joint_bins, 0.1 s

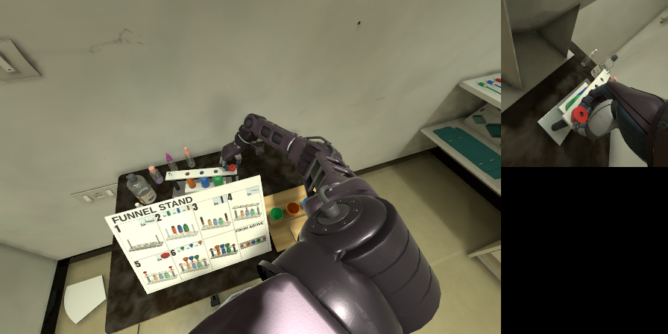R joints 35 47 -35 59 92 -68 -76, 503 -318 131, -1 0 -100, 44 90 0, 20, tips 13 22 104, 20 57 105, 5 54 104, -9 34 53, -18 33 49. Torso joints 779. Base. Head -42 52. Camera 107 -54 742, 45 -41 -79, -68 -74 0

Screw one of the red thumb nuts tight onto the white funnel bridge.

116 135 128 149 105 151 184 20 128 129 127 127 127 127 128 128 128 128 128 128 129 129 127 128 128 128 128 128 128
